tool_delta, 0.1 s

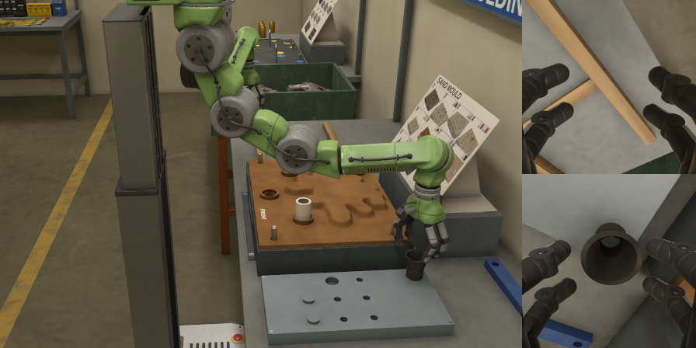R 387 772 1180, 0 100 0, -56 0 83, 60, tips 18 -38 147, 18 38 147, -18 38 146, -18 -38 147. L -53 699 2033, 0 100 0, -84 0 54, 63, tips 18 39 146, 18 -40 146, -18 -39 146, -18 39 147. Base. Camera 891, 0 43 90, 100 0 0

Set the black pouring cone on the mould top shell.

R500501502501500499501t500500500i500500500m500501500r500499500 L500500500500500500501t500500500i500499500m500500500r500501500 B500500500
